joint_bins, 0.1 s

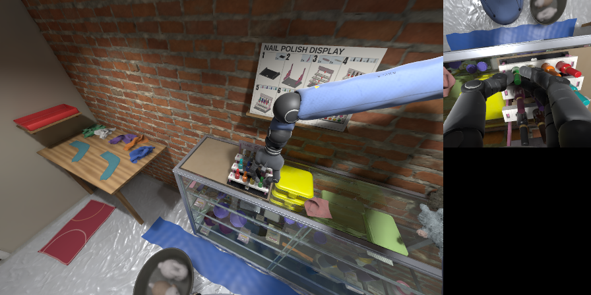R joints 114 44 -118 133 -69 4 122, 567 -191 1216, 3 4 -100, 57 82 5, 10, tips 0 -17 175, 15 13 176, -15 18 177. Torso joints 944. Base. Head 0 40. Camera 142 -7 1769, 76 0 -65, 0 -100 0

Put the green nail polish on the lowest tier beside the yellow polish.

128 128 128 128 128 128 128 23 128 127 129 128 129 128 128 127 129 128 128 128 128 128 128
